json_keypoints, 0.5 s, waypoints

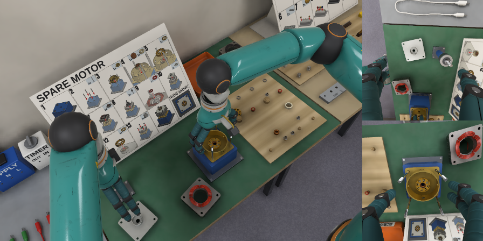R 522 -48 116, 1 0 -100, 24 97 0, 95, tips 0 -58 146, 12 54 147, -12 54 147. L 597 223 172, -1 0 -100, 97 -26 -1, 126, tips 0 75 146, 12 -74 147, -12 -74 146. Base. Camera 277 262 778, 44 -36 -82, -75 -65 -11
{"right": {"points": [521.2, -47.7, 235.9, 508.4, -103.7, 115.9, 535.4, 7.9, 115.8], "thumb": [0.0, -58.0, 145.8], "index": [11.5, 54.1, 146.8], "middle": [-11.5, 53.8, 146.6]}, "left": {"points": [597.5, 222.4, 292.0, 667.5, 204.1, 171.6, 526.3, 241.6, 172.5], "thumb": [0.0, 74.9, 145.8], "index": [11.5, -73.8, 146.8], "middle": [-11.5, -74.1, 146.3]}, "base": [0.0, 0.0, 0.000]}

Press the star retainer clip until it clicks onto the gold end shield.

{"right": {"points": [520.9, -48.2, 231.2, 512.1, -87.6, 111.2, 531.2, -9.2, 111.2], "thumb": [0.0, -43.7, 145.8], "index": [11.5, 32.0, 146.9], "middle": [-11.5, 31.3, 146.7]}, "left": {"points": [597.7, 222.4, 292.0, 667.7, 204.1, 171.6, 526.4, 241.6, 172.5], "thumb": [0.0, 74.8, 145.8], "index": [11.5, -73.6, 146.9], "middle": [-11.5, -73.8, 146.6]}}
